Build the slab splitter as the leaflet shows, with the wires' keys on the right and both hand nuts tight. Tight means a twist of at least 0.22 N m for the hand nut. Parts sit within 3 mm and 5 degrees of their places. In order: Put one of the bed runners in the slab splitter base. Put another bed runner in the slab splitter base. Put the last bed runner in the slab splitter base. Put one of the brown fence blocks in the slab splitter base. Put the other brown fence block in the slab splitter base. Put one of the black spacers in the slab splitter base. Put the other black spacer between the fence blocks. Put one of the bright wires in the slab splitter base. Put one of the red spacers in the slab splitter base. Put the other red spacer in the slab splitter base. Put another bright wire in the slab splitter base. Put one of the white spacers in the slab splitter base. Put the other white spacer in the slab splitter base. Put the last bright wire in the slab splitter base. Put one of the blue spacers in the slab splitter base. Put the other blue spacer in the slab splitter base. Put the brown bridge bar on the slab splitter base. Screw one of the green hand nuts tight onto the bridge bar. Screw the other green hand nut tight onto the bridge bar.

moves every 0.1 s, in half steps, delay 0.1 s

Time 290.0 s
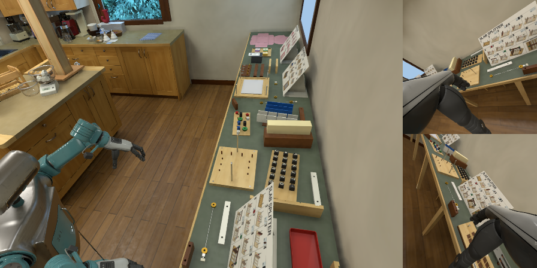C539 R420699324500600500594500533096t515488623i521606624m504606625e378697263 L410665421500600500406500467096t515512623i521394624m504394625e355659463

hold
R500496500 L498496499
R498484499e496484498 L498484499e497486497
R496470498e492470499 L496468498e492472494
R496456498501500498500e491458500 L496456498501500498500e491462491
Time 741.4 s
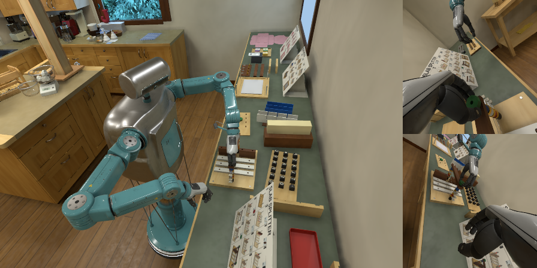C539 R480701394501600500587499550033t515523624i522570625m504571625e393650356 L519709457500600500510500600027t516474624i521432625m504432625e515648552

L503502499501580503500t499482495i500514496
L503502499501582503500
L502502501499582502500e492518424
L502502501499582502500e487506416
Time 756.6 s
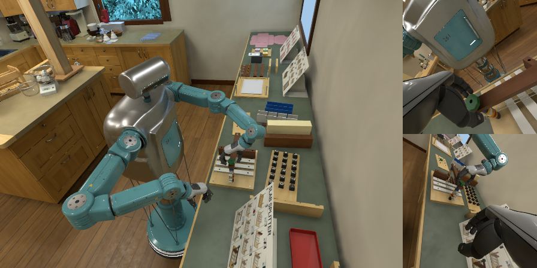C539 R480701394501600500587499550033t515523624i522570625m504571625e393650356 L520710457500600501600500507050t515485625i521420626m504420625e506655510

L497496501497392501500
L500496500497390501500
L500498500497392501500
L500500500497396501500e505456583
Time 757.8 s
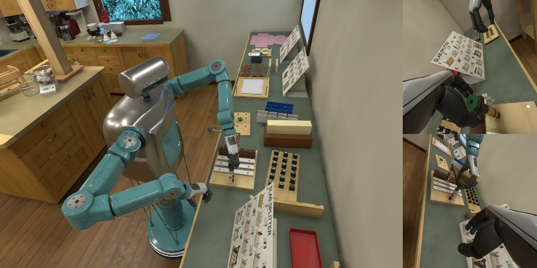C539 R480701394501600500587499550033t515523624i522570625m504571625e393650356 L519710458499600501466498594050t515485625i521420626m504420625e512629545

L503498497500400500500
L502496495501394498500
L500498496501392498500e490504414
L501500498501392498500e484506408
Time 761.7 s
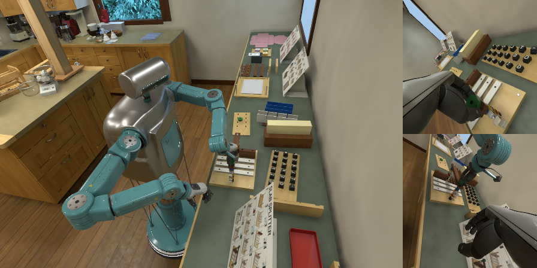C539 R480701394501600500587499550033t515523624i522570625m504571625e393650356 L519710457499600501445500416027t515474624i521431626m503432625e503650505

L498500499500570500500t501482495i500515496m501505498e524504544
L500500500499570502500t501481494i499516495m500506498e524500548
L500500500499570502500e523496552
L500500500498570499500t502481494e522490554
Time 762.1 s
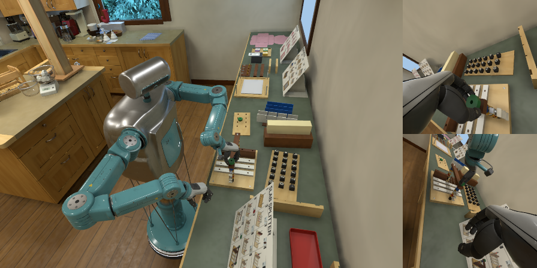C539 R480701394501600500587499550033t515523624i522570625m504571625e393650356 L519710457499600501411499455027t515474624i522432626m504433625e508650514

L498500499498570499500e519486555
L498500499499570502500e519496561
L500500500499570502500e518502563
L500500500499570502500e515498564
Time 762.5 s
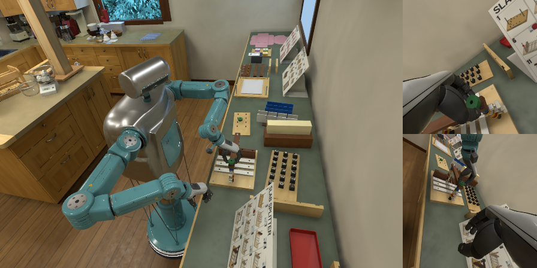C539 R480701394501600500587499550033t515523624i522570625m504571625e393650356 L519710457499600501400499505026t515474624i521432626m504433625e513648526

L498500499500554500500
hold
hold
hold
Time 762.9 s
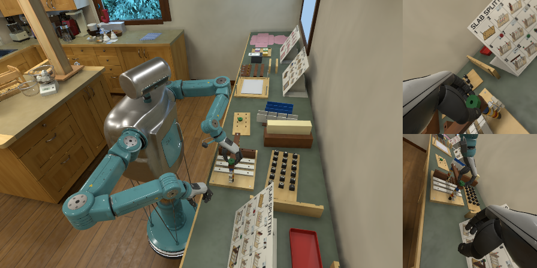C539 R480701394501600500587499550033t515523624i522570625m504571625e393650356 L519710457500600501406500535026t515474624i521432626m504433625e515648535

hold
hold
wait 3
L500500500499530502500
L499500502499558502500t504480495
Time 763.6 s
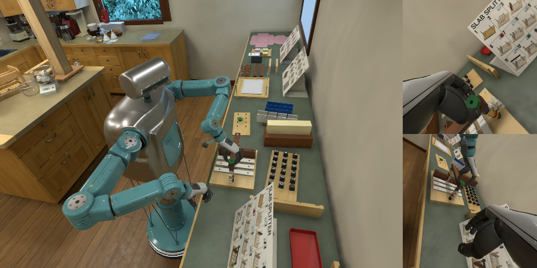C539 R480701394501600500587499550033t515523624i522570625m504571625e393650356 L519710457500600501407499537026t514474624i521432626m503433625e515648536

L499500502500570500500e503496558
L497500501500572500500e501494551
L497500501499572502500e499496546
L497502501499570502500e499498537
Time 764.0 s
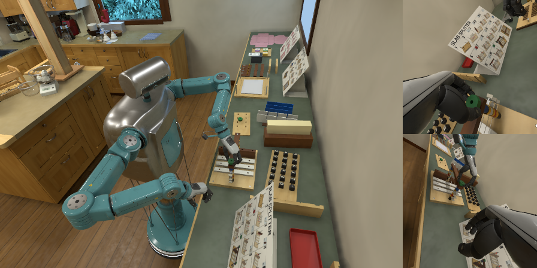C539 R480701394500600500587499550033t515523624i522570625m504571625e393650356 L519710457500600501437499578026t516474624i521432626m503433625e515647546

L497502501499570502500
L497500501499572502500
L499500502497572501500
L497500501498570499500
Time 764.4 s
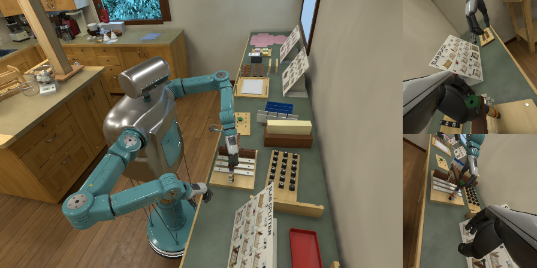C539 R480701394501600500587499550033t515523624i522570625m504571625e393650356 L519710457499600501484499599026t516474624i521432626m503433625e515647552

L497500501500570500500
L497500501500568500500
L497500501497544501500
L497500501500518500500
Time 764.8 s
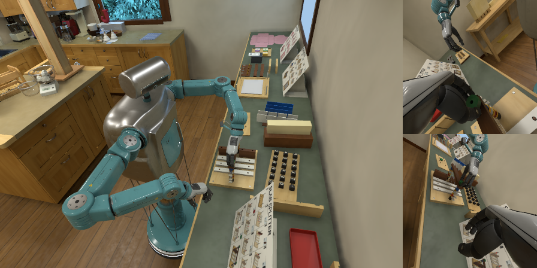C539 R480701394501600500587499550033t515523624i522570625m504571625e393650356 L519710457499600500531500595026t516474624i521432626m503433625e515654549

hold
hold
hold
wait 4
L497500501500528500500
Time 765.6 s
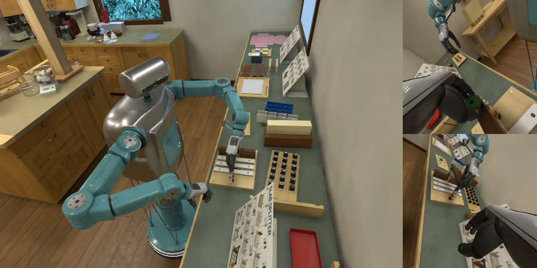C539 R480701394501600500587499550033t515523624i522570625m504571625e393650356 L519710457499600500535500594026t516474624i521432626m503433625e515656548

L499502502500558500500
L499502502500570500500
L499502502500572500500e494508434
L499502502500572500500t502481494m501505498e491500428
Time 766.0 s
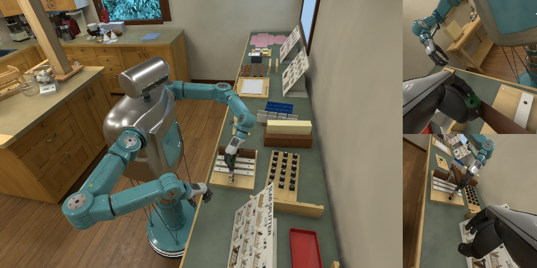C539 R480701394501600500587500550033t515523624i522570625m504571625e393650356 L519710457499600500568501573026t516474624i521432626m503433625e515660541

L499502502501572498500e486498424
L499502502501572498500e479496419
L499502502501572498500e473494413
L499502502501572498500e465492412
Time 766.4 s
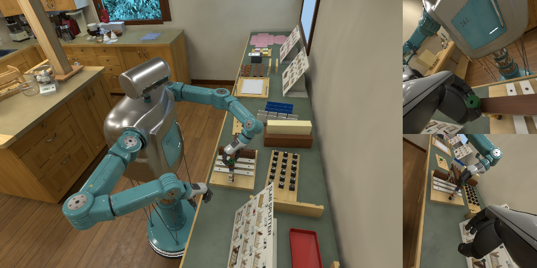C539 R480701394501600500587500550033t515523624i522570625m504571625e393650356 L519710457499600499596502529026t516474624i521432625m504433625e512659525

L501502503501572498500e457490409
L501502503501572498500
L501502503503566499500
L501502503503542497500
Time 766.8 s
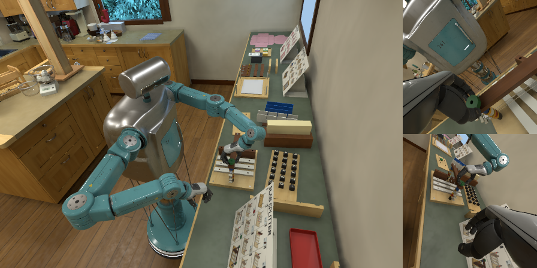C539 R480701394501600500587500550033t515523624i522570625m504571625e393650356 L519710457498600499598502478026t516475624i521433625m504434624e504658506

hold
hold
hold
hold
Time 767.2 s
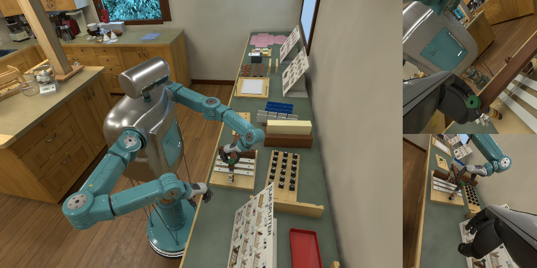C539 R480701394501600500587499550033t515523624i522570625m504571625e393650356 L519710457498600499594501466026t516475624i521433625m504434624e499657499

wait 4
Lt501484496i499511497m500503499
Lt500494499i500504499m500501500
Lt500501500i500499500m500499500
Lt500501500i500499500
Lt500501500i500498500m500498500
Lt500502500i500498500m500497500
Lt500504500i500494500m500494500
L502500501500500500500t500509500i500490500m500488500
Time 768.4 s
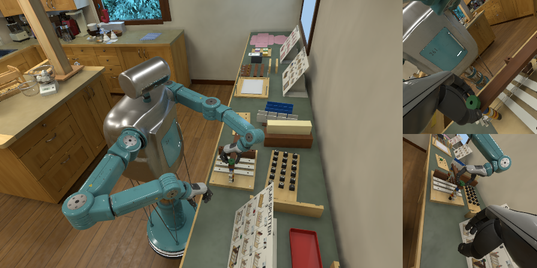C539 R480701394501600500587499550033t515523624i522570625m504571625e393650356 L519710458499600500594501466033t515478624i522430625m504431625e499657499

Lt500507500m500490501
Lm500494501
hold
hold
L500500500500496500500
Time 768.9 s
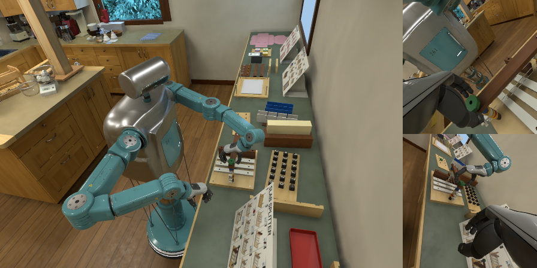C539 R480701394501600500587499550033t515523624i522570625m504571625e393650356 L519710458499600500594501466050t515486624i522421625m504420626e498657499

L500500500500462500500e539496550
L501502498501420498500
L502500501500398500500
L500498500499394502500e555506632
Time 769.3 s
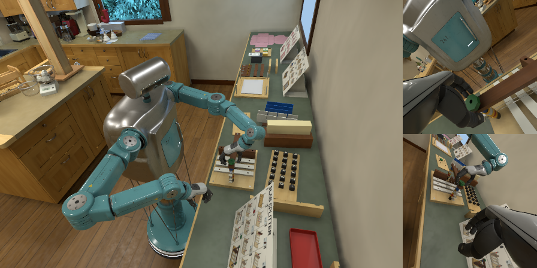C539 R480701394501600500587499550033t515523624i522570625m504571625e393650356 L520711457500600501600500503050t515486624i522421625m504420626e505657509

L498498499499392502500e541500628
L498498499500392500500e529494622
L500498500500392500500e516482610
L502498501497394501500e507468593
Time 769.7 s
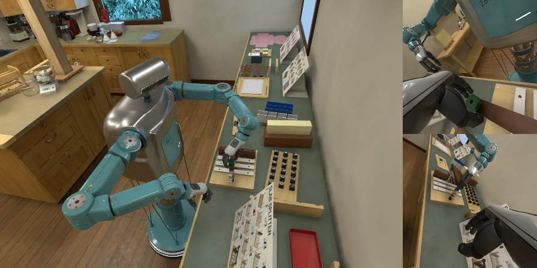C539 R480701394501600500587499550033t515523624i522570625m504571625e393650356 L519711457500600502569499572050t515486624i522421625m504420626e515657535

L501498498497406501500e501446566
L501498498497418501500e497432536
L501500498498424499500
L500498500498430499500
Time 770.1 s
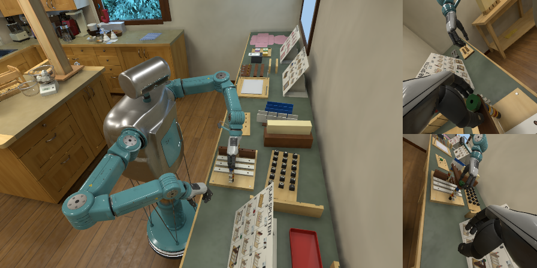C539 R480701394501600500587499550033t515523624i522570625m504571625e393650356 L520710457500600501510499600050t515486624i522421625m504420626e515647549

Re499500502 L497502503499436502500e494462495
L497500501501436503500e501510503
L502500501500424500500e506534496
L504498500501408498500
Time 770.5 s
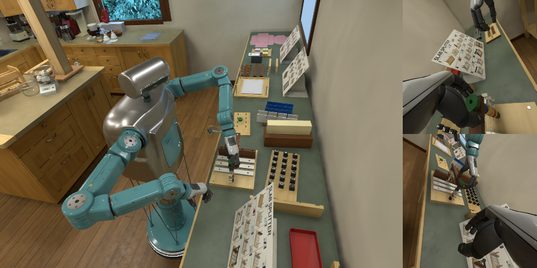C539 R480701394500600500587499550033t515523624i522570625m504571625e393649356 L519711458499600501462498592050t515486624i522421625m504420626e514639549

L503498497501398498500
L502498496501396498500
L501500498501394498500e491504413
L502500501501392498500e484504408
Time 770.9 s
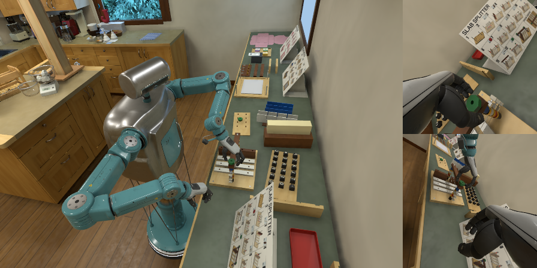C539 R480701394501600500587500550033t515523624i522570625m504571625e393650356 L520710457499600501410499543050t515486624i522421625m504420626e515643540

L500500500501392498500e478510407
L498500499503394499500e477532413
L497502501504394502500e474550421
L497502501504394502500
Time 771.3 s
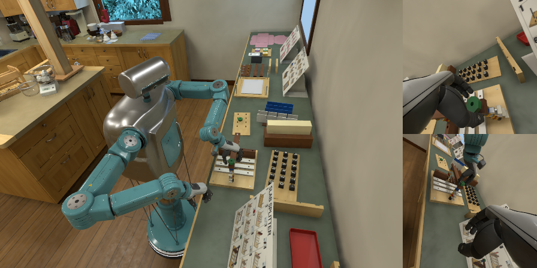C539 R480701394500600500587500550033t515523624i522570625m504571625e393649356 L520710457499600500406499467050t515486624i522421625m504420626e511646521

L497500501503394499500e466528430
L495504502503394499500e462502433
L497500501502422501500e471488452
L500496500500464500500e486490478
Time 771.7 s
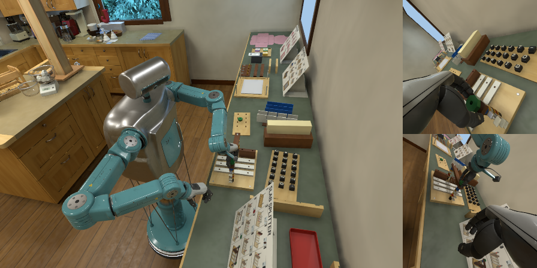C539 R480701394500600500587500550033t515523624i522570625m504571625e393650356 L520710457499600501455500411050t515486624i522421625m504420626e504652506

hold
hold
hold
hold
hold
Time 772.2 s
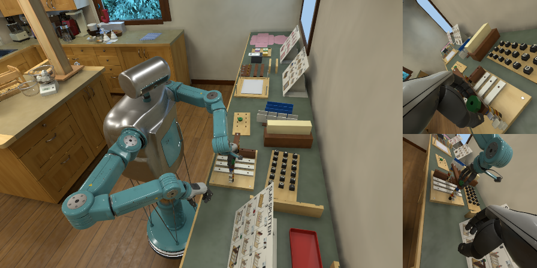C539 R480701394501600500587499550033t515523624i522570625m504571625e393649356 L519710457499600500462500407050t515486624i522421625m504420626e502651504

L502502501
L502502501
hold
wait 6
L499498497500494500500t500496500i500503500m500503500
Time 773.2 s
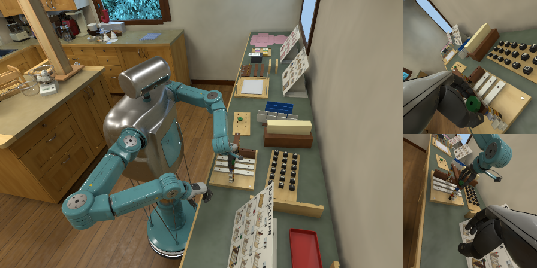C539 R480701394501600500587499550033t515523624i522570625m504571625e393649356 L520710458499600500462500407050t515486624i522421625m504420626e502651504

L498496495500492500500t500493500i500505500m500505500
L497496497500494500500i500505500m500505500
Lt500495500i500505500m500505500
Lt500496500i500505500m500506500
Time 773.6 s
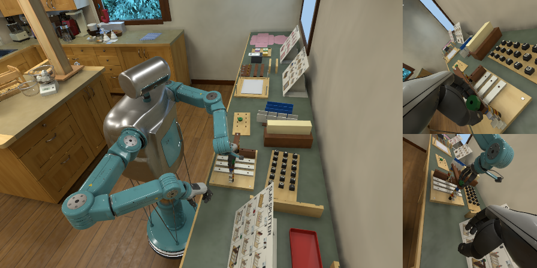C539 R480701394501600500587499550033t515523624i522570625m504571625e393649356 L519710457499600500466500406040t515480624i521425626m504425626e502651503

Lt500496500i500505500m500506500
Lt500496500i500505500m500506500
Lt500496500i500505500m500506500
Lt500498499i500502499m500501499
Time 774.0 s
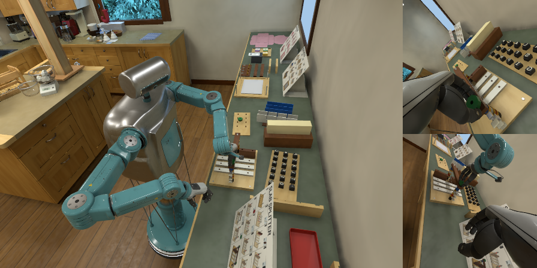C539 R480701394501600500587499550033t515523624i522570625m504571625e393649356 L519710457499600500466500406030t516476625i521430626m504431626e502651503

Lt500492498i499506498m500503498
Lt501485496i499509497m501504498
Lt501482495i499511497m501506498
Li500511497
Lm500506498
Lt501484496
hold
L500498500500506500500t501488497i499509498m500505498
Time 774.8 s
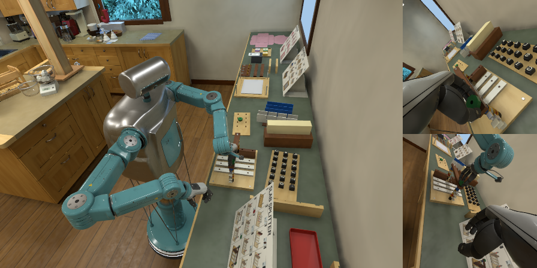C539 R480701394501600500587499550033t515523624i522570625m504571625e393649356 L519710457499600500466500406027t515474624i522432625m504432625e502651503

L501500498500532500500m500504499
L501500498500562500500
L500500500500578500500e527494543
L500500500500580500500t501486497i500510498m501505499e530504551
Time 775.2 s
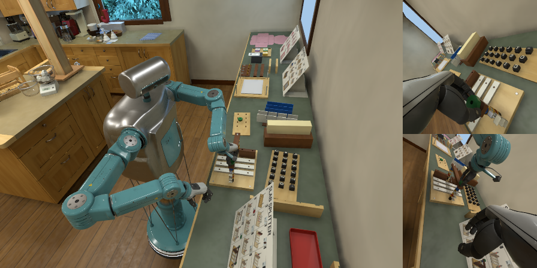C539 R480701394501600500587499550033t515523624i522570625m504571625e393649356 L519710457499600501439500420027t515474624i521431625m503432625e504649506

L498500499497580501500t501484496i500512497m501506498e530504555
L498500499497580501500t501482495i500513497e527496558
L498500499499580502500
L498500499500574500500
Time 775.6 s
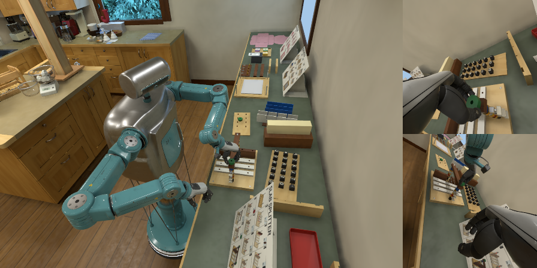C539 R480701394501600500587499550033t515523624i522570625m504571625e393650356 L519710457499600501405499468027t516474624i522432625m504433625e510649517

L498500499500546500500t501488497i499508498m500504499
hold
L501500498499502502500i499509498
hold
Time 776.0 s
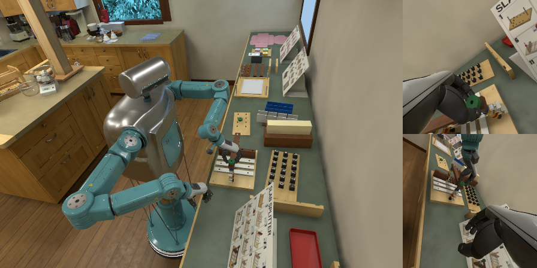C539 R480701394501600500587499550033t515523624i522570625m504571625e393649356 L519710457500600501400500496027t516474624i521431625m504432625e512648525

Lt501486496i499510497m501505498
Lt501483496i499512497m501506498
hold
L498500499t501481495i500512497m500506498
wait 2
L500500500500534500500
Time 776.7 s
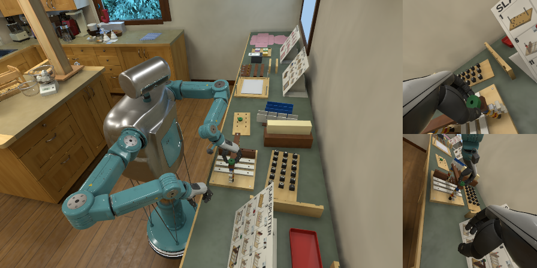C539 R480701394501600500587499550033t515523624i522570625m504571625e393649356 L519710457499600501400499495027t515474624i521432625m504433625e512648525

L500500500500566500500e512488556
L500502500500580500500e513488569
L500502500499580502500t502485496i499511497m501505498e510494570
L498500499499580502500t501488497i499509498m501504499e507498567
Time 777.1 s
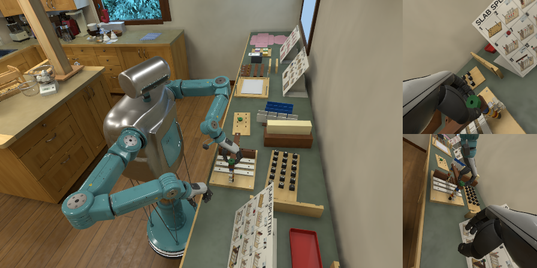C539 R480701394501600500587499550033t515523624i522570625m504571625e393649356 L519710457500600501406499533027t515474624i521432625m504433625e514646534

L498500499497580501500e505498563
L497500501497580501500
L498500499499576502500t500486497
L498500499500548500500t500486496i500511497
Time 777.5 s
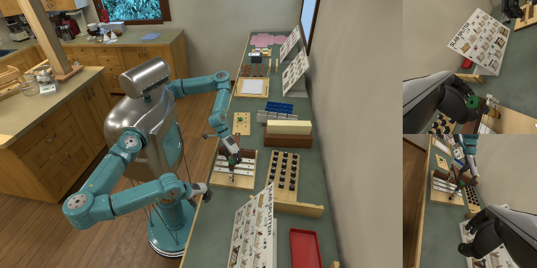C539 R480701394500600500587500550033t515523624i522570625m504571625e393650356 L519710457499600500439499580027t516474624i521431625m504433625e515646548

L498500499498518499500t500484496m500505498
Lt500483495i500512496
Lt500482495i500513496m500505498
hold
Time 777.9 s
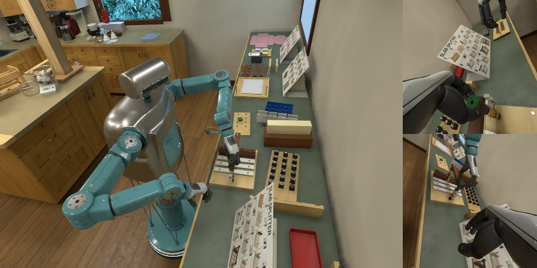C539 R480701394501600500587499550033t515523624i522570625m504571625e393650356 L519710457500600500458500591027t516474624i521432625m503433625e515646551

Lt499482495
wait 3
L498500499500532500500
L497500501500564500500
L497500501500574500500
L497502501500574500500
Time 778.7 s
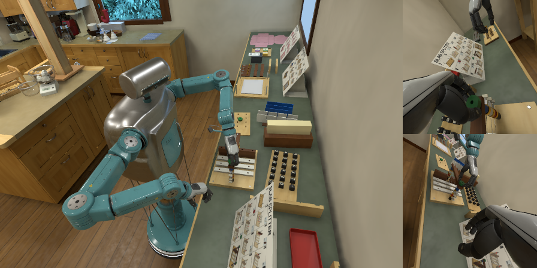C539 R480701394501600500587499550033t515523624i522570625m504571625e393650356 L519710457499600500478500598027t516474624i521431625m503433625e515646552

L497502501500578500500
L497502501500580500500
L497502501500582500500
L502500501498582499500t496483495i499510497m501506498e496526439
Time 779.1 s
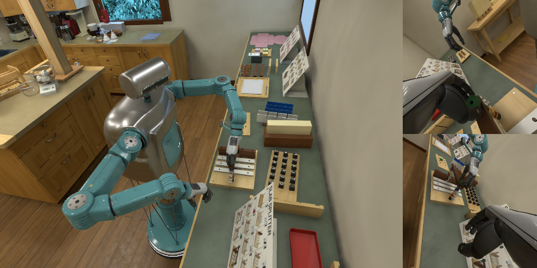C539 R480701394501600500587499550033t515523624i522570625m504571625e393650356 L519710458499600501532500595025t518474624i522433625m503433625e516655548

L503500499497560501500
L503500499500528500500t491484495
hold
hold
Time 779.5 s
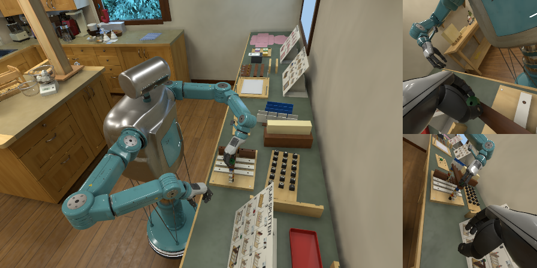C539 R480701394501600500587499550033t515523624i522570625m504571625e393649356 L519710458498600499567502574024t522472624i521434624m503434625e515659540

Lt488484495
hold
hold
Lt487484495
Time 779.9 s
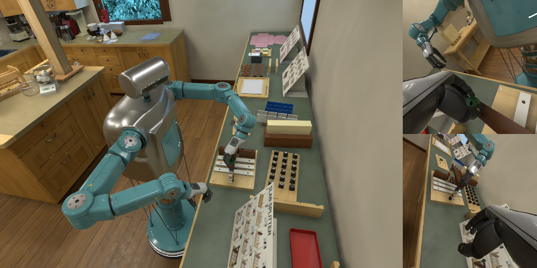C539 R480701394501600500587499550033t515523624i522570625m504571625e393649356 L519710458498600500568501574024t521473624i521434624m503434625e515659540

hold
hold
hold
hold
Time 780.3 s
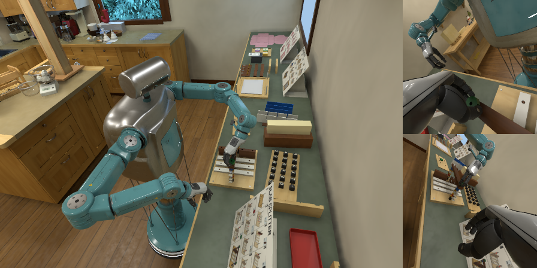C539 R480701394501600500587499550033t515523624i522570625m504571625e393649356 L518710458499600500567501574024t520473624i521434624m503433625e515659540

hold
hold
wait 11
Lt488480493i501511497m502507498
Lt488477491i500513496m502509497
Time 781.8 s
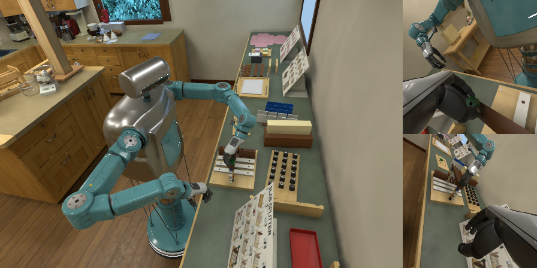C539 R480701394501600500587499550033t515523624i522570625m504571625e393649356 L518710458498600500568501574024t519473624i521434624m503433625e515659540

Lt488476491
hold
hold
L503500497501508498500
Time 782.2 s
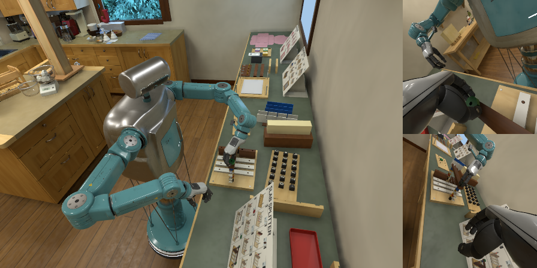C539 R480701394501600500587499550033t515523624i522570625m504571625e393649356 L518710458498600500567501574024t519473624i522434624m504433625e515659540

L505500498501514498500
L505500498498516499500
L505500498498518499500
L505500498501518498500
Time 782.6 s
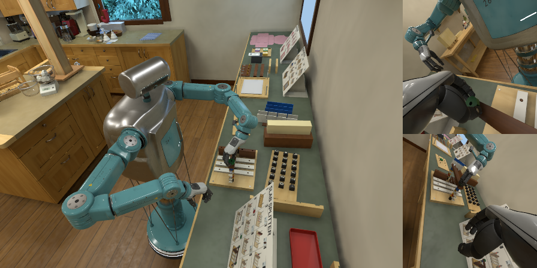C539 R480701394501600500587499550033t515523624i522570625m504571625e393649356 L519710458498600499573502568024t518473624i522434624m504433625e515659538

L503500497501516498500
L503500497501510498500
hold
hold
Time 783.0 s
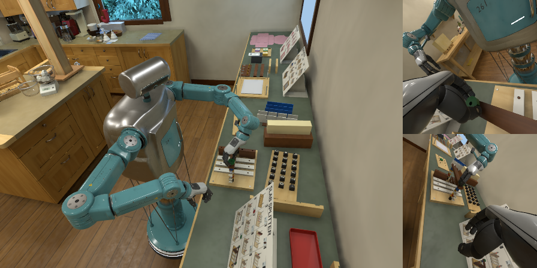C539 R480701394501600500587499550033t515523624i522570625m504571625e393649356 L519710458498600500579502562024t518472624i522434624m504433625e514660535

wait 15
Lt496485496i500508498m501507498
Lt498496499i500502499m500502499
Lt500501500i500499500m500499500
L503500497501502498500t499501500i500499500m500498500
Lt498502500i500498500m500498500
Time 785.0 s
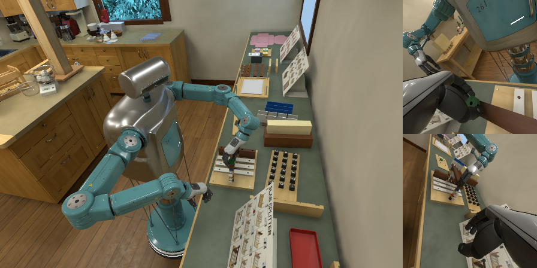C539 R480701394501600500587499550033t515523624i522570625m504571625e393649356 L519710458498600500579502561027t521474624i522433625m504432625e514659535

Lt498502500i500498500m500497500
Lt497507500i500492500m500493500
Lt495511500i499490501m500491500
Lt495510500i499492501
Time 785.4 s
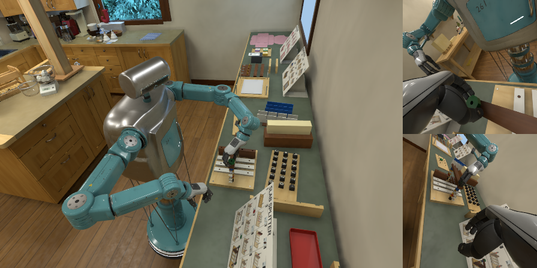C539 R480701394501600500587499550033t515523624i522570625m504571625e393649356 L519710457499600500579501561037t519479624i522428625m504426625e514659534

Lt497505500
Lt499501500i500499500
Lt500499500
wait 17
L500474500
